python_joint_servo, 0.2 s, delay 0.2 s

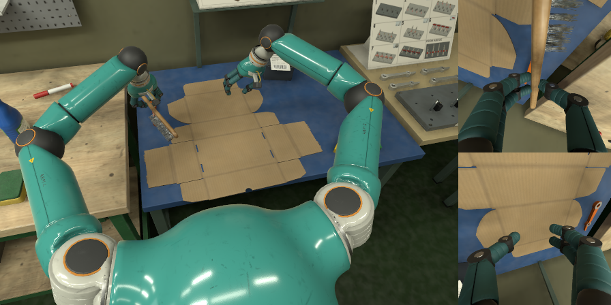R joints 106 64 -63 80 98 -76 -52, 646 -177 972, 25 31 -92, -8 95 30, 47, tips 0 -33 146, 12 32 147, -12 32 147. L joints 104 49 -56 83 69 -91 -12, 658 125 959, 38 -2 -92, -38 91 -17, 7, tips 0 13 144, 12 -12 147, -12 -11 146. Torso joints 400. Base. Camera -112 53 1608, 60 -17 -78, -24 -97 3
right.servo_j([1.850, 1.121, -1.106, 1.404, 1.704, -1.332, -0.902])
right.gripper.move(0.047)
right.move_thumb(0.000, -0.033, 0.146)
right.move_index(0.012, 0.032, 0.147)
right.move_middle(-0.012, 0.032, 0.147)
left.servo_j([1.824, 0.856, -0.986, 1.444, 1.210, -1.580, -0.209])
left.gripper.move(0.007)
left.move_thumb(0.000, 0.013, 0.144)
left.move_index(0.012, -0.012, 0.147)
left.move_middle(-0.012, -0.011, 0.146)
torso.move(0.400)
base.move(0.000, 0.000, 0.000)

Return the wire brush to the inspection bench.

right.servo_j([1.834, 1.155, -1.059, 1.596, 1.723, -1.283, -0.730])
right.gripper.move(0.044)
right.move_thumb(0.000, -0.031, 0.146)
right.move_index(0.012, 0.030, 0.146)
right.move_middle(-0.012, 0.030, 0.146)
left.servo_j([1.700, 0.906, -0.857, 1.587, 1.270, -1.362, -0.183])
left.gripper.move(0.000)
left.move_thumb(0.000, -0.011, 0.132)
left.move_index(0.012, 0.008, 0.137)
left.move_middle(-0.012, 0.008, 0.137)
